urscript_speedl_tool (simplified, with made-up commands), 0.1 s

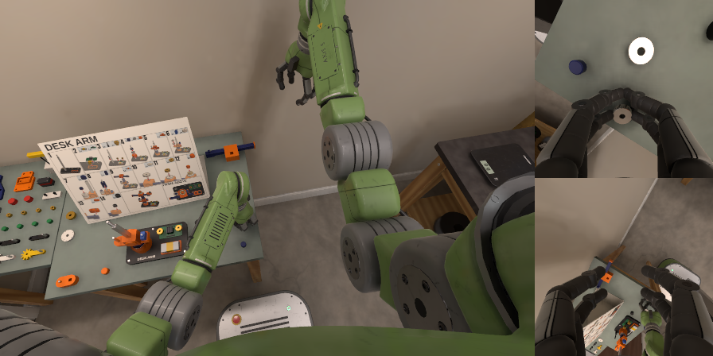R 79 520 580, -11 99 12, 67 16 -72, 49, tips 19 -33 146, 18 32 147, -18 33 147, -18 -34 147. L -90 841 306, 0 100 0, -76 0 65, 0, tips 19 4 146, 18 -6 146, -18 -22 146, -18 18 146. Base. Camera 856, 0 87 49, 100 0 0

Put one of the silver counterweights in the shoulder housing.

right: speedl(in_tool([0.000, 0.000, 0.000, 0.00, 0.00, 0.00]), a=5)
right: rq_move(154)
right: set_thumb([0.000, 0.000, 0.000])
right: set_index([0.000, 0.000, 0.000])
right: set_middle([0.000, 0.000, 0.000])
right: set_ring([0.000, 0.000, 0.000])
left: speedl(in_tool([0.057, 0.049, -0.070, -0.06, 0.06, 0.48]), a=5)
left: rq_move(255)
left: set_thumb([0.000, 0.000, 0.000])
left: set_index([0.000, 0.000, 0.000])
left: set_middle([0.000, 0.000, 0.000])
left: set_ring([0.000, 0.000, 0.000])
set_base([0.000, 0.000, 0.00])
